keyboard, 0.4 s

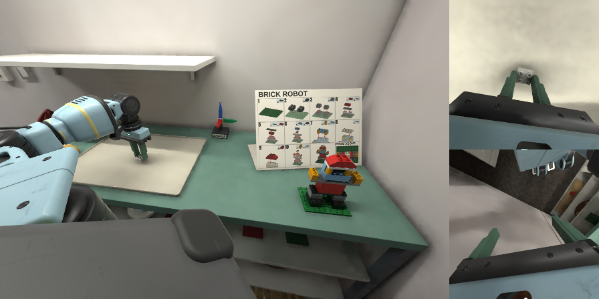R 271 101 -292, 0 100 0, -49 0 87, 110. L -337 395 564, -1 100 0, -92 -1 40, 31. Base. Head 60 33. Camera 427, 0 55 84, 100 0 0

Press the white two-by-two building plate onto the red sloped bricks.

L> d75 r44 s23 e5 x10
